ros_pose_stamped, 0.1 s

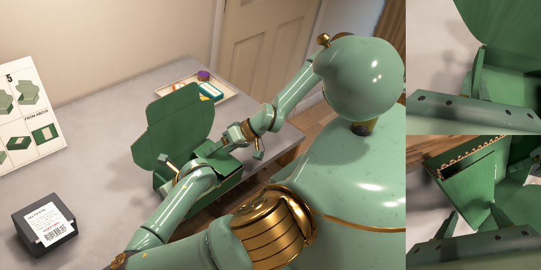R 457 -79 62, 47 49 -73, -2 84 55, 73. L 455 125 27, 58 2 -81, 3 -100 0, 9. Base. Camera -131 626 954, 50 -55 -67, -68 -73 8
right_pose: {position: {x: 0.4570, y: -0.0794, z: 0.0621}, orientation: {x: 0.060, y: 0.929, z: 0.279, w: 0.234}}
right_gripper: {position: 0.0729}
left_pose: {position: {x: 0.4551, y: 0.1246, z: 0.0272}, orientation: {x: -0.952, y: -0.015, z: -0.304, w: 0.005}}
left_gripper: {position: 0.0090}
base: {forward: 0.0000, left: 0.0000, turn_left: 0.000}

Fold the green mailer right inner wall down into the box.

right_pose: {position: {x: 0.4576, y: -0.0800, z: 0.0503}, orientation: {x: 0.046, y: 0.945, z: 0.230, w: 0.230}}
right_gripper: {position: 0.0579}
left_pose: {position: {x: 0.4554, y: 0.1233, z: 0.0252}, orientation: {x: -0.951, y: -0.013, z: -0.308, w: 0.004}}
left_gripper: {position: 0.0000}
base: {forward: 0.0002, left: -0.0001, turn_left: 0.000}
